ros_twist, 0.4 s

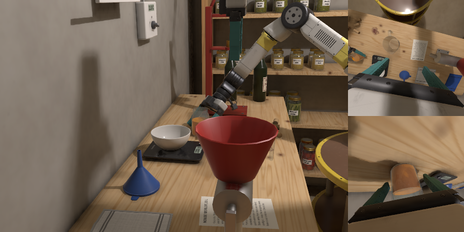R 727 -275 38, 55 47 -69, -65 76 0, 110. L 550 143 412, 0 0 -100, 0 100 0, 110. Camera 498 1100 548, 22 -92 -31, -97 -22 -3

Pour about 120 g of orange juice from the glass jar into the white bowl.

right_twist: {linear: {x: -0.002, y: 0.001, z: 0.000}, angular: {x: 0.00, y: 0.00, z: -0.02}}
right_gripper: {position: 0.035}
left_twist: {linear: {x: 0.000, y: 0.000, z: 0.000}, angular: {x: 0.00, y: 0.00, z: 0.00}}
left_gripper: {position: 0.110}
